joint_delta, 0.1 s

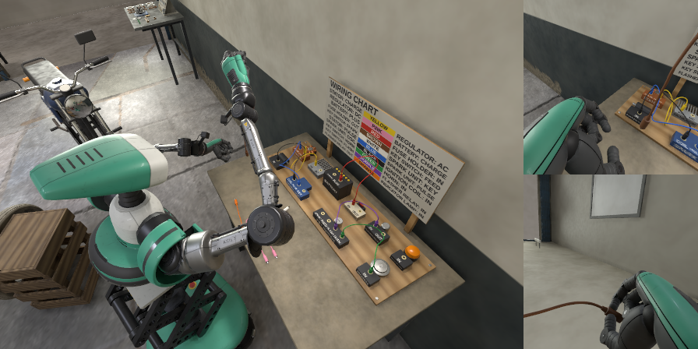R joints 133 46 -87 100 -8 -11 77, 562 -7 621, 91 42 -1, -27 59 77, 0, tips 18 37 105, 18 57 107, 6 45 63, -10 43 56, -22 42 51. L joints 67 49 -51 136 33 -90 118, 500 77 195, 39 -56 -73, -82 -58 0, 11, tips 17 -28 106, 18 -66 108, 6 -43 74, -10 -40 66, -21 -39 59. Torso joints 206. Base. Camera 0 -680 984, 46 52 -72, 69 -72 -8

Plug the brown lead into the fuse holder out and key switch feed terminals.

R500500500500500500500501t503515492i504484490m500500500r500499500l501500500 L500500500500501500500500t500500500i500500500m500500499r500500500l500500499 B500500500
